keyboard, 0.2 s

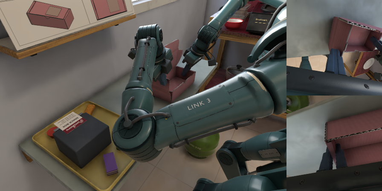R 190 438 806, -29 93 22, -62 -1 -78, 9. L 67 366 608, 25 91 32, 57 -41 71, 0. Base. Camera 475, -1 58 82, 100 2 0

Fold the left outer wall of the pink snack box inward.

R> x5 L> d5 r2 w6 k2 j2
